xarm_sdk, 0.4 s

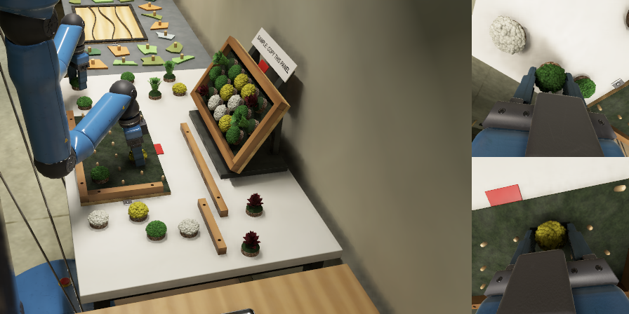R 340 50 32, 17 0 -99, 0 -100 0, 61. L 207 531 52, 0 1 -100, 48 -87 0, 51. Base. Camera 99 -1417 1027, 30 78 -55, 95 -31 8
right.set_servo_cartesian([340.1, 50.4, 32.0, -179.8, -9.9, -0.1])
right.set_gripper_position(549)
left.set_servo_cartesian([207.4, 530.5, 52.4, -179.8, -0.3, 29.0])
left.set_gripper_position(462)
base.move(0.0, 0.0, 0.0)

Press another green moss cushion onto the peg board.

right.set_servo_cartesian([341.0, 51.7, 30.2, -179.9, -9.8, 0.1])
right.set_gripper_position(611)
left.set_servo_cartesian([270.8, 499.1, 85.1, -179.2, -1.3, 23.1])
left.set_gripper_position(357)
base.move(0.2, 0.0, 0.0)
